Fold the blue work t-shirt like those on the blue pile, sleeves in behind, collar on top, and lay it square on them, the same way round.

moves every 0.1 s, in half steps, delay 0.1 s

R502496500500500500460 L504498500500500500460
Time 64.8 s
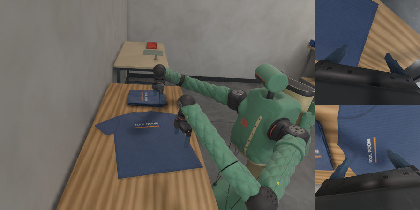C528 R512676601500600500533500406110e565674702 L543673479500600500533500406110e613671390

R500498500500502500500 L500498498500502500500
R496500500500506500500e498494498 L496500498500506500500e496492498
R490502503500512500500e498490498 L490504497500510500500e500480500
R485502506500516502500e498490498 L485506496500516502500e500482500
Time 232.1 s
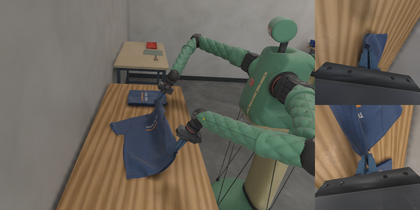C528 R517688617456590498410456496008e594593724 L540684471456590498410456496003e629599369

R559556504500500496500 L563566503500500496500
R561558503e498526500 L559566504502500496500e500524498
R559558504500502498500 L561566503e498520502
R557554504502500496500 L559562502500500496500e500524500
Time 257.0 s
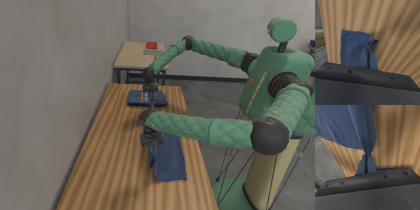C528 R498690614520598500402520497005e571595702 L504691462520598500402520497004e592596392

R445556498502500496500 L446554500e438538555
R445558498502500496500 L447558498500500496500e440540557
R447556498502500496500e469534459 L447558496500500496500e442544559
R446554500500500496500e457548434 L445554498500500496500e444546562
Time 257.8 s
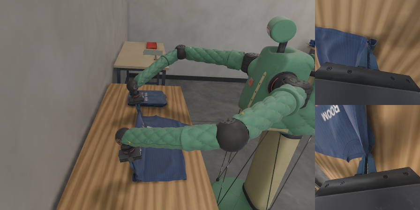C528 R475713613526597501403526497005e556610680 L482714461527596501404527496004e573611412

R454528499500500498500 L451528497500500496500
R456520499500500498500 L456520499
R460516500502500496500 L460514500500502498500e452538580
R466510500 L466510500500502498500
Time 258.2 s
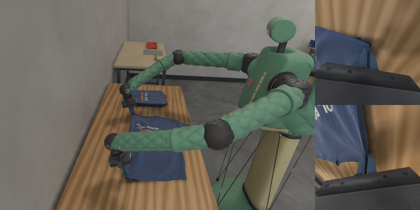C528 R464720613529596501404529497005e551616670 L471720461529596501404529497004e566617423

R472508499500500498500 L470506499500500498500
R476506501 L478504498
R484502500 L484502500
R492498501502500500500 L494500499498500500500
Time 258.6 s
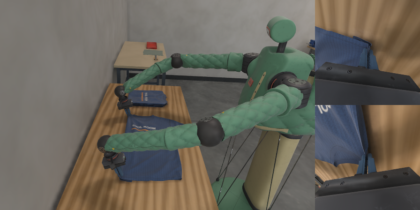C528 R458722613530595501405530497005e549619663 L464722461530595501405530497004e563620430

hold
hold
hold
L502496502
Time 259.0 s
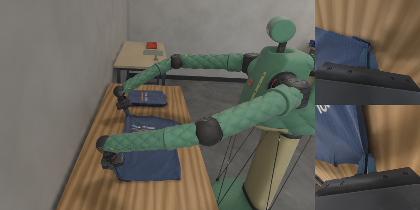C528 R457722613530595501405530497005e549620662 L464723461530595500405530497004e563620430

hold
L500496500
L500496500
hold
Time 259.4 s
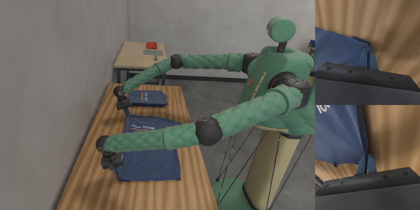C528 R457722613530595501405530497005e549620662 L463723461530595501405530497004e562621431

L502496500
hold
hold
L502496500500500498500
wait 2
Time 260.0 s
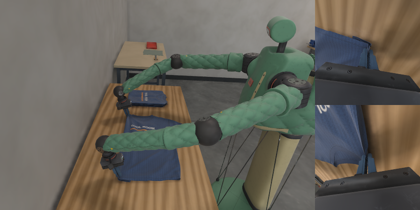C528 R457722613530595501405530497005e549620662 L463723461531595501405531497004e562621432

L504496500
hold
R502496502500500500540 L504496500500500500540
R502494502500500498540 L502494500500500500540
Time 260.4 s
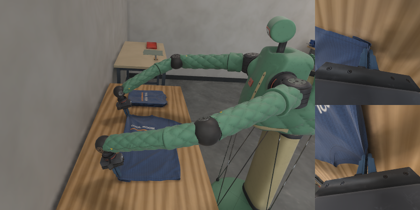C528 R457722613530595501405530497005e549620662 L463723461531595501405531497004e562621431

R502494502500500498540 L502494500502500500540
R502494500500500500540 L502494502502498500540
R502494500500500500523 L504494502500498500526
L504492502
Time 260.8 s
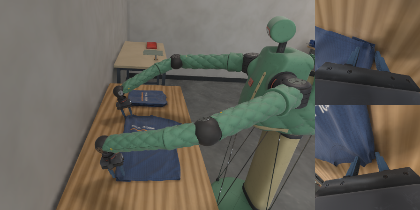C528 R457722613531595501405531497045e549620662 L463722461531595502405531496050e562621431

R504494502
R504494502 L502494500
R502492502 L502492500
R496490500 L498490500
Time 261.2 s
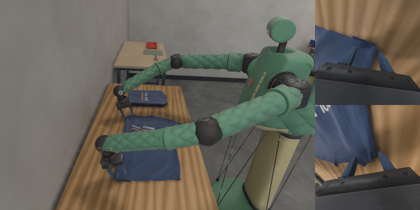C528 R457721613531595501405531497062e549619662 L463722461531595502405531496062e562621431

R492486499 L492486501
R486480500 L486480502
R482474502500500502500 L484474500
R482466500498500504500 L484466498498500504500
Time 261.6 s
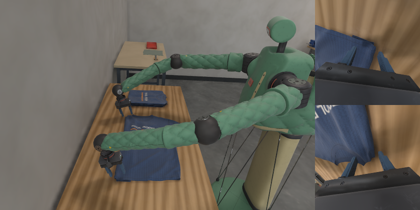C528 R454718613531595501405531496062e548618660 L461719461531595502405531496062e561620433

R486458500499500506500 L486458500499502506500e482494536
R494448501501500508500 L494448499499500508500
R506442501501500510500 L504440500499500510500
R520438502499500512500 L520438500499500512500
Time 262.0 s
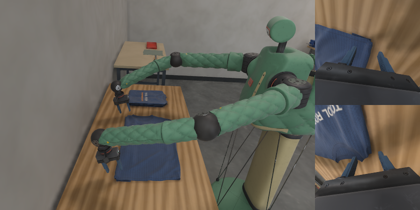C528 R452708612525597501403526496062e549612664 L458709460526597501403526496062e562613429

R532438502498500514500e512462537 L530438503500500514500
R545446503500500514500e517468542 L543446503500500514500
R553454502499500512500e519474542 L553452504501500512500e527472457
R560470499499500508500 L559468506501500508500e526478463
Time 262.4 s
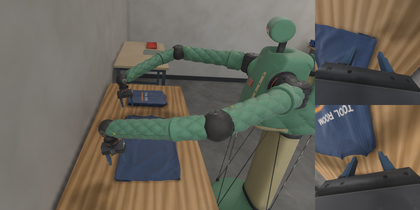C528 R461697613516599501401516496062e555602678 L466698461516599500401516496062e571603414

R564476499499500508500 L563474505501500508500
R568490501499500506500 L567488507501500506500
R568492501499500506500 L569490507501500506500
R570498498 L569496508500500504500e527500471
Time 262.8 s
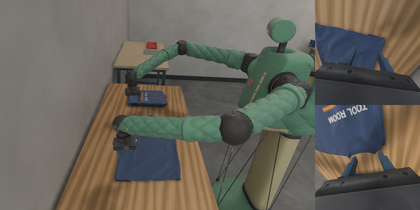C528 R472694612510599500401510496062e562597691 L478695462511599501401511496062e581599403

R570502498500500504500 L569500507500500504500e523498475
R568506499 L569506507e520502480
R570510498498500502500 L569510507500500502500
R566512499498500502500 L565510507500500504500
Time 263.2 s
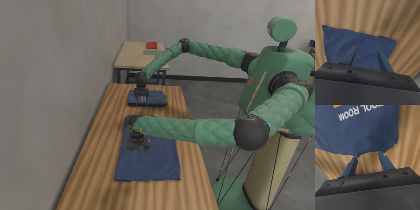C528 R489696612507600500400507496062e568596699 L494696464507600500400507496062e589598394

R568514501500500504500 L565512507500500504500
R568516501500500504500e512506517 L567514509500500504500e522510483
R568518501e512506515 L567516507498500504500e520506484
R562516499498500502500 L563516505e517510486
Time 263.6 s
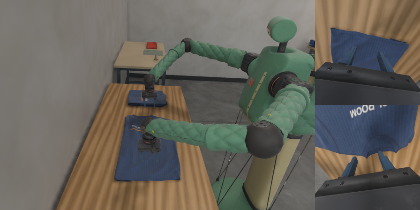C528 R501699612504600500400504496062e573596705 L507699465504600500400504496062e597598388

R558518500498500504500 L557516508500500502500e515512488
R552516498500500504500 L551516506500500504500e515510488
R546514499500500502500 L545514505e509512493
R538510500 L539510504500500502500e506506495
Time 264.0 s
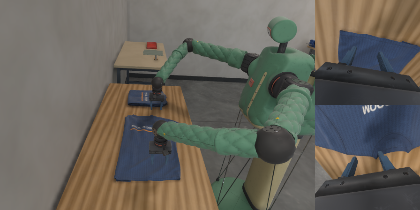C528 R514703611501600500400501496062e577597709 L519703466501600500400501496062e602599384

R534512500500500502500 L532512502
R526506499 L525506503
R520506502 L521506504500500500500
R510500501 L512500503
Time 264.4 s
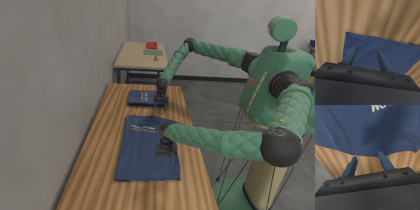C528 R519706611500600500400500496062e578598711 L524705467501600500400501496062e605600382

hold
hold
R502506502 L502508500
R502518504 L502518500
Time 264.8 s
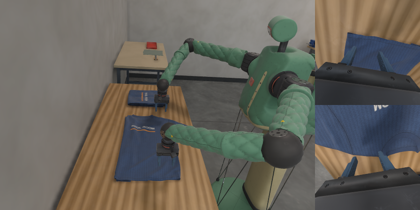C528 R520706611500600500400500496062e578599711 L525706467501600500400501496062e605601382

R501530506 L502530500
R501538506 L500536500500500502500
R501542506 L500542500
R501540506 L500540500e479518514
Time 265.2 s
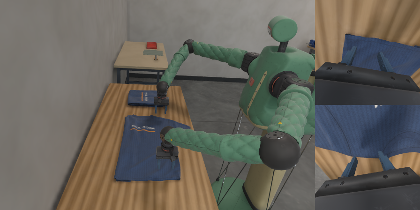C528 R519713612501600500400501496062e578603710 L525713466500600500400500496062e603605383

R503540508 L502538500e478518517
R503540508 L502538500e478520517
R501532506e486516485 L502532500
R502524504 L502522500
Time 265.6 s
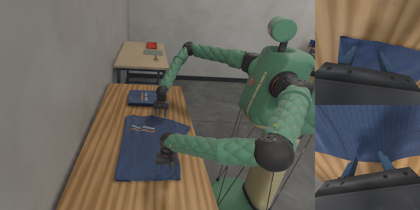C528 R519723613501600500400501496062e577607709 L524723466500600500400500496062e601608385

R500508502 L502510500
R502502502
hold
hold
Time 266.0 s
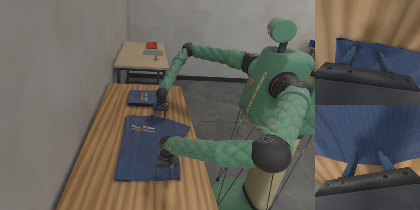C528 R519725614500600500400500496062e576607708 L524725466500600500400500496062e601608385

hold
R502500500 L502500500
R502502500 L502502500
R502504502 L502504502
R502504502 L502504502
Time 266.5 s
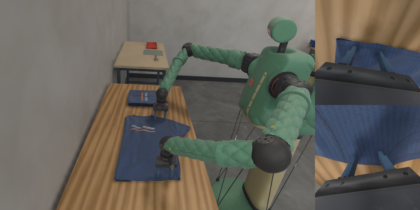C528 R519725614500600500400500496062e576607708 L524725466500600500400500496062e601609385

R502504500 L502504502
R502504500 L502502502
R502506500 L502504500
R502506502
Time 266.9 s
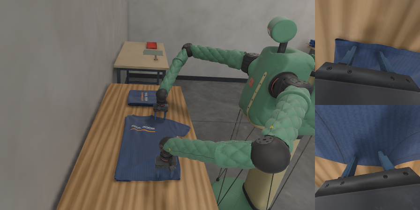C528 R519726614500600500400500496062e576608708 L524726466500600500400500496063e600609385

hold
R502504502 L502504502
R502504502500500500500
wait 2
R500504500500500500490 L500504500500500500490
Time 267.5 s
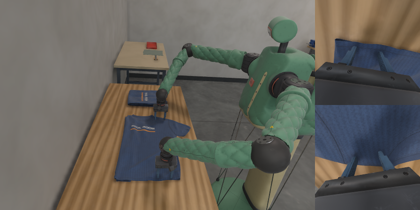C528 R519726614500600500400500496062e576608708 L524727466500600500400500496063e600610385

R496504500500500500490 L496502500500500500490
R492504501500500500490 L492502501500500500490
R490504501500500500490 L490502499500500500490
R490504501500500500490 L490502499500500500490
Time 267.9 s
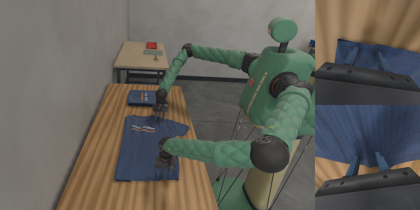C528 R517727613500600500400500496042e575608707 L523727466500600500400500496047e599610386

R490502501500500500490 L490502499500500500490
R490502501500500500490 L490502499500500500490
R490504501500500502490 L492502499500500500490
R490504499500500502490 L492502499500500502490
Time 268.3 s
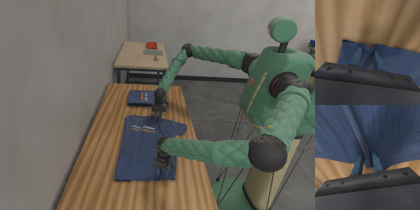C528 R515727614500600500400500496022e575609707 L520727466500600500400500496027e598610387

R492502499500500500490 L490502499500498502490
R494502501500500500492 L492502499500498500490
R496504502500500500494 L496502498498500500492
R500504502 L500502500498500500494
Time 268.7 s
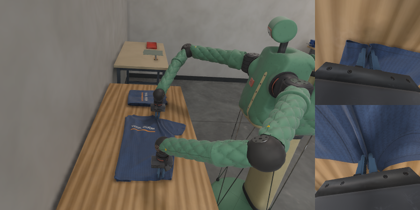C528 R513726613500600500400500496005e574609706 L519727466500600500400500496009e598610387

L502502500500500500500
hold
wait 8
R500498502 L502496498
R496490502 L502488498
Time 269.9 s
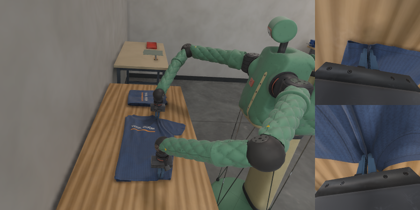C528 R513726613500600500400500496005e574609706 L519726466500600500400500496005e598610387

R496480500500500502500 L500478500
R498468500 L498468500498500502500
R498460502500500504500 L498460498498500504500
R496456502 L498456498
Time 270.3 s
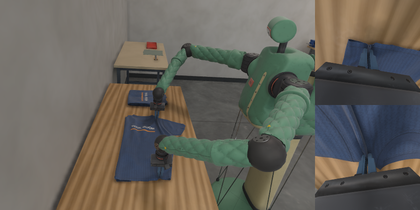C528 R512722613499600500400499496005e575606707 L518722466499600500400499496005e599608386

R492452501500500504500 L492450499500500504500e496484502
R488446501500500504500 L488444499e492478505
R484442502500500504500 L484442498500500504500e492478505
R480440502500500504500 L482440498498500504500
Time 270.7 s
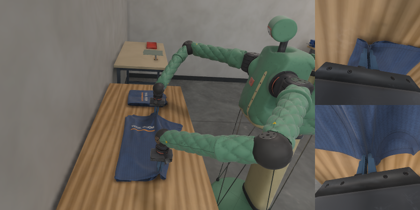C528 R510711614496600500400496496005e577601709 L515710465496600500400496496005e601603385

R476436501501500506500 L476436499499500506500
R476442501501500506500e491478489 L475440497499500506500
R472442501499500506500e491476489 L472442497501500506500
R468442500499500506500 L468444498501500506500
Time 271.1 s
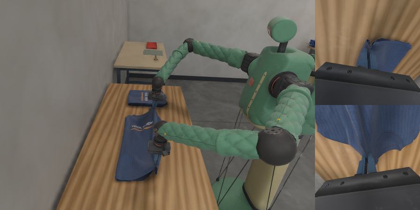C528 R505700614492600500400492496005e577595710 L510699465492600499400492496005e602598384

R466446500499500506500 L466444498499500506500
R464450500501500506500 L466448498499500506500
R460450502501500506500 L462450498499500506500
R458450501501500506500 L458452499501500506500e474482521
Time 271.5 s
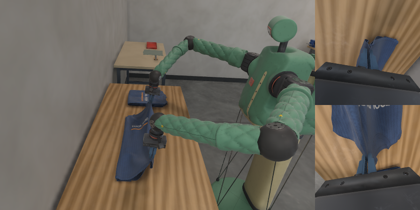C528 R497689614488599500401488496005e577592709 L503688464488599499401488496005e601595385

R456454501501500506500e481488478 L456454499501500506500e470486523
R456458499499500506500e479488474 L453456497499500506500e468494524
R452460499499500506500 L451460497499500506500e465494528
R450464499501500506500 L449466497499500506500e463494530
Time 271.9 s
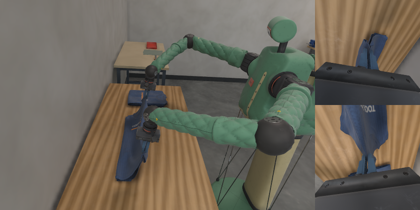C528 R485679613484599499401484496005e575588706 L491679464484599499401484496005e597591388

R448470500 L447470498e463500530
R448474500500500504500 L447474498500500504500e461502532
R449480497 L449478497500500504500e460502535
R454484499500500504500 L456482499
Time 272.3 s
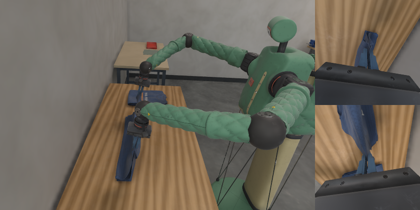C528 R475674613481598500402481496005e571587701 L481674463481598499402481496005e592590393

R458486501 L460484498498500504500
R466488500 L466490500
R472490499498500502500 L472490499
R476490501 L476490499
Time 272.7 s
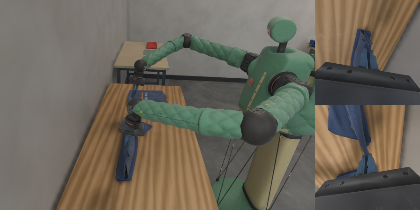C528 R465672613480598499402480496005e568587697 L471672463480598499402480496005e588590396

R482492500500500502500 L482492500500500502500
R488492499 L486494502
R494494501500500502500 L494494499
hold
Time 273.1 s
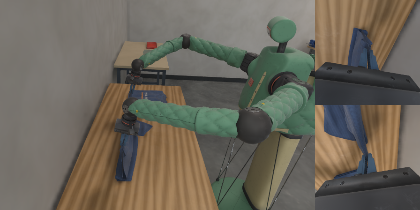C528 R462671613480598499402480496005e567587696 L467671463479598499402479496005e586590398

hold
hold
hold
hold
